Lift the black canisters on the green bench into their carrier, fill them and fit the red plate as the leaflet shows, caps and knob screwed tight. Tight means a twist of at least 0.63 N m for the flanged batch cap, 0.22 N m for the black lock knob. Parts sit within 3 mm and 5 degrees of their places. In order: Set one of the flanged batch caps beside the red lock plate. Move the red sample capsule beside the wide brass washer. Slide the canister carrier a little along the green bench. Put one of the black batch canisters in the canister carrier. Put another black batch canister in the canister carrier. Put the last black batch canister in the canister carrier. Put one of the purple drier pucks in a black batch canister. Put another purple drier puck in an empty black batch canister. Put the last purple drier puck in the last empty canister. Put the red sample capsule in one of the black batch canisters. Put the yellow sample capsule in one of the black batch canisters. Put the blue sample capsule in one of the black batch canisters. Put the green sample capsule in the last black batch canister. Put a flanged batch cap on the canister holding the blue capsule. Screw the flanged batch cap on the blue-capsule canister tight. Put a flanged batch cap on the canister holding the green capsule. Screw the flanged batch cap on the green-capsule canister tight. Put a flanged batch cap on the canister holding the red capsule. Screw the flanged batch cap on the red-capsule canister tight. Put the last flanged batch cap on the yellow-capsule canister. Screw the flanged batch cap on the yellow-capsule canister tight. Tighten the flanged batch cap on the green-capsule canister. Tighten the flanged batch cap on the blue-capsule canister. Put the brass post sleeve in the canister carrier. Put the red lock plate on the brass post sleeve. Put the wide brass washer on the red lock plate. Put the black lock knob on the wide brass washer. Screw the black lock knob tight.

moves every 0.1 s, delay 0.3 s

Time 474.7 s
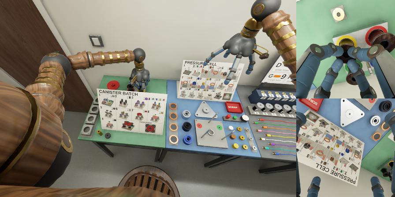C555 R605619385500600500405500531195t500390679i609500679m500609679r391500679e641589296 L485691413500600500406500467022t500520679i521501679m501479679r479499679e399594359

L502492500494501517500t500518500i515499500m500484500r484500500
L504490500495501516500t500515499i517499499m499481499r484501499
Lt500513499i516499499m499484499r485501499
L500502498t500506500i510500500m499491500
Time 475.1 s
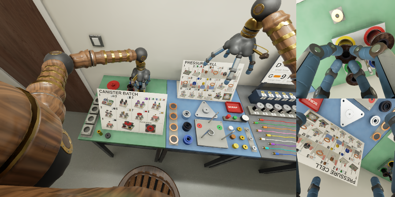C555 R605619385500600500405500531195t500390679i609500679m500609679r391500679e642589296 L486690413489599496406488468039t500531680i528501680m501472680r472499680e408591363

L498510497t500503500i505500500e509504502
L499512498
L500510500500500500500t500498500i499500500m500501500r501500500
L500506500t500494500i495500500m500505500r505500500
